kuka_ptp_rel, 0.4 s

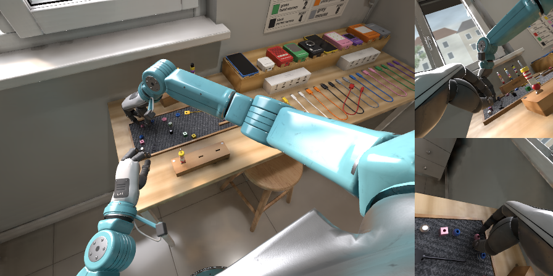R joints 65 12 -50 62 49 -59 -9, 653 -59 25, 1 -1 -100, 74 67 0, 10, tips 15 29 125, 15 64 125, 6 43 74. L joints 12 16 -46 109 -59 -21 80, 485 -27 59, 64 -49 -59, -60 15 -78, 2, tips 15 -38 124, 21 -55 125, 4 -56 125. Torso joints 228. Base. Camera 166 -36 523, 52 -29 -80, -49 -87 0

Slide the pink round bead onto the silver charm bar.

R: PTP_REL {A1 -0.52, A2 0.12, A3 -0.08, A4 0.26, A5 -0.24, A6 0.34, A7 0.10}
R: GRIP(9.3)
